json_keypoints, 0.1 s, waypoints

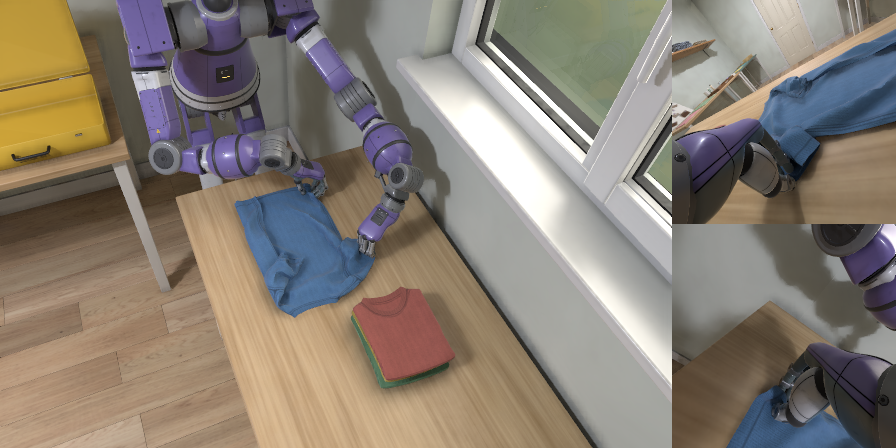R 375 130 816, 0 -1 -100, 6 100 -1, 12, tips 15 30 125, 21 57 126, 4 58 125, -13 61 121. L 625 202 816, 1 -2 -100, -42 91 -2, 3, tips 15 -36 125, 21 -54 126, 4 -54 125, -13 -56 121. Base. Camera 1406 -271 2013, -57 27 -77, 39 92 3
{"right": {"points": [374.6, 131.7, 935.6, 374.1, 114.4, 815.8, 375.9, 146.5, 815.5], "thumb": [15.4, 30.4, 124.6], "index": [20.8, 57.1, 125.9], "middle": [4.1, 58.0, 125.4], "ring": [-12.5, 61.3, 121.3]}, "left": {"points": [623.5, 204.1, 935.7, 620.0, 212.3, 815.5, 629.9, 191.0, 816.1], "thumb": [15.0, -35.7, 124.9], "index": [21.1, -54.3, 125.7], "middle": [4.2, -53.8, 125.3], "ring": [-12.8, -56.2, 121.3]}, "base": [0.0, 0.0, 0.000]}

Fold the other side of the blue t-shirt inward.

{"right": {"points": [374.9, 132.0, 931.4, 374.2, 119.6, 811.5, 375.7, 141.6, 811.2], "thumb": [15.4, 35.9, 124.5], "index": [20.8, 50.6, 125.9], "middle": [4.1, 53.0, 125.4], "ring": [-12.5, 57.3, 121.3]}, "left": {"points": [623.2, 205.3, 931.6, 619.8, 212.4, 811.4, 628.2, 194.1, 811.8], "thumb": [15.0, -41.8, 124.9], "index": [21.1, -48.3, 125.2], "middle": [4.2, -48.9, 125.3], "ring": [-12.8, -51.2, 121.3]}, "base": [0.4, 0.1, 0.000]}
